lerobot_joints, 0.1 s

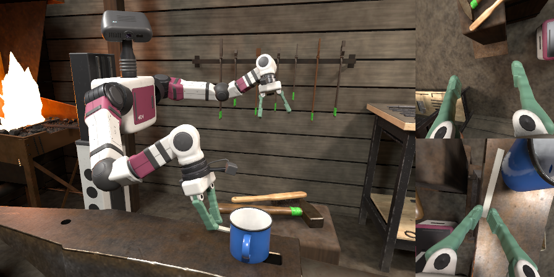R joints 25 46 101 43 -103 22, 502 -428 816, 34 -5 -94, -14 -99 0, 10. L joints 76 26 47 -137 107 -73, 614 135 985, 23 -34 -91, -97 -11 -21, 100. Torso joints 622. Camera 639 -986 1185, -25 93 -27, 97 26 0
{"right_j1.pos": 25.5, "right_j2.pos": 45.7, "right_j3.pos": 101.2, "right_j4.pos": 43.1, "right_j5.pos": -103.0, "right_j6.pos": 22.2, "right_grip.pos": 10, "left_j1.pos": 76.5, "left_j2.pos": 26.2, "left_j3.pos": 46.9, "left_j4.pos": -137.1, "left_j5.pos": 107.3, "left_j6.pos": -72.7, "left_grip.pos": 100, "t1.pos": 622.2}

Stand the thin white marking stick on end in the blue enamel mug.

{"right_j1.pos": 25.4, "right_j2.pos": 46.1, "right_j3.pos": 101.6, "right_j4.pos": 43.6, "right_j5.pos": -103.3, "right_j6.pos": 22.6, "right_grip.pos": 0, "left_j1.pos": 76.5, "left_j2.pos": 26.1, "left_j3.pos": 46.9, "left_j4.pos": -137.1, "left_j5.pos": 107.3, "left_j6.pos": -72.7, "left_grip.pos": 100, "t1.pos": 622.1}
